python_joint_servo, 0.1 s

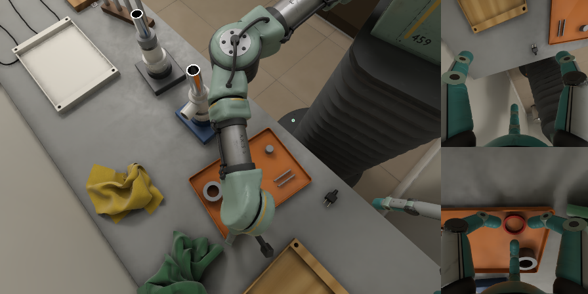R joints 83 21 -95 66 -123 96 -113, 606 -147 868, 0 0 -100, 63 -78 0, 48, tips 0 -32 133, 28 16 132, -28 16 133. L joints 110 27 -90 98 -111 119 -58, 477 106 1120, 0 0 -100, 0 -100 0, 142, tips 0 82 147, 71 -41 147, -71 -41 147. Torso joints 378. Base. Camera 657 -151 1511, -26 -22 -94, -59 81 -3
right.servo_j([1.441, 0.374, -1.652, 1.160, -2.139, 1.676, -1.964])
right.gripper.move(0.048)
right.move_thumb(0.000, -0.032, 0.133)
right.move_index(0.028, 0.016, 0.132)
right.move_middle(-0.028, 0.016, 0.133)
left.servo_j([1.925, 0.479, -1.577, 1.714, -1.939, 2.069, -1.017])
left.gripper.move(0.142)
left.move_thumb(0.000, 0.082, 0.147)
left.move_index(0.071, -0.041, 0.147)
left.move_middle(-0.071, -0.041, 0.147)
torso.move(0.378)
base.move(0.000, 0.000, 0.000)

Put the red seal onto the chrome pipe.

right.servo_j([1.437, 0.373, -1.651, 1.155, -2.139, 1.671, -1.965])
